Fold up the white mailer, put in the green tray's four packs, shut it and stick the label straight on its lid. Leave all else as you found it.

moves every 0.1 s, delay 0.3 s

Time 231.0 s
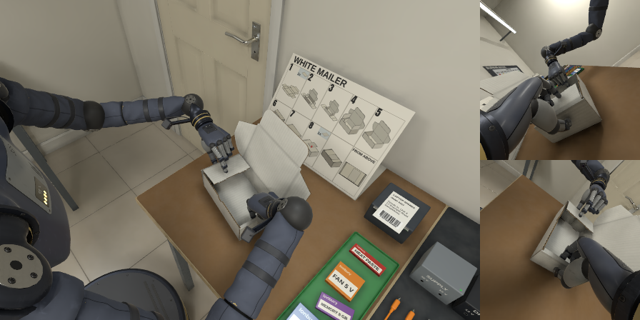C548 R513686356501600503451497587000t516537621i517555621m506546560r490543556l478541551e484656273 L487677398531581450457559568034t515488624i515423625m506456574r490460566l478461559e388654430

L506506498510500507500t501492499i500507499r500500498
L506508497512500508500i500506499m500500499
L506509497512500508500t501493499
L506509498512500508500t500493499i500504499
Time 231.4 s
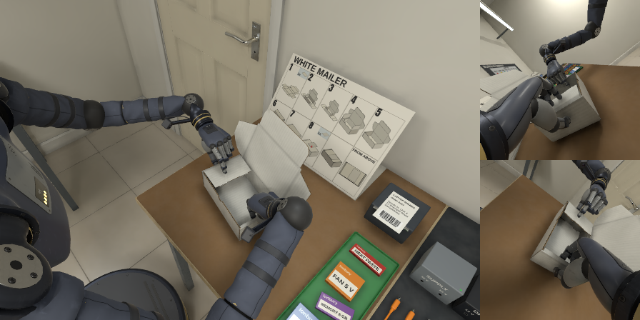C548 R513686356501600503451497587000t516537621i517555621m506546560r490543556l478541551e484656273 L487678398529584453456555571026t515482624i516427625m506456572r490460564l479461558e389653431

L505510497511500508500i500502500r500500499l500499499e510489507
L505509497510500507500t500493499
L505509498507500505500
L505507498503500503500i500502500m500500499
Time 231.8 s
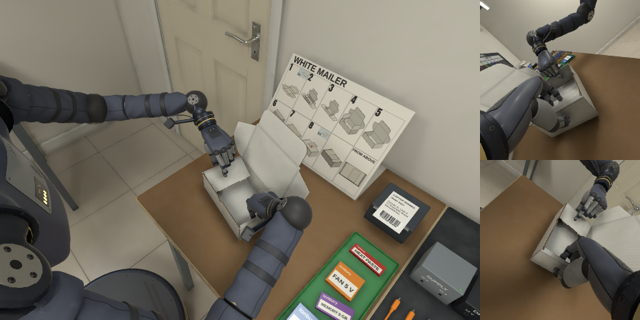C548 R513686356501600503451498587000t516537621i517555621m506546560r490543556l478541551e484656273 L488681398518594471450534580021t515480624i516432624m506456571r490460564l479461558e393648434

Lt501492499i500503499
Lt501491499i500504499
Lt501489499i500504499r500499499l500500499
Lt501488498i500505499m500500499
